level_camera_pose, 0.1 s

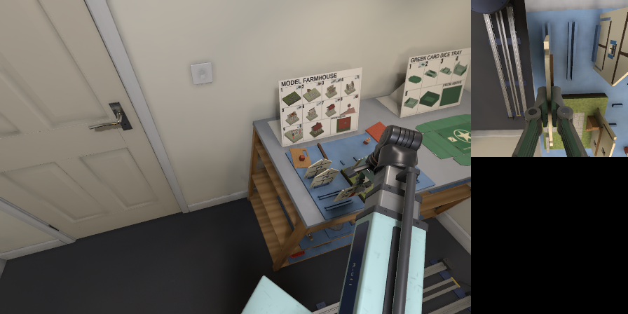R 423 615 374, 0 100 0, -29 0 96, 3. Base. Camera 1590, 0 77 64, 100 0 0
R606654343500600500471500596003 B500500500

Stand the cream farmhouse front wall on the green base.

R621654351500600500471500596000
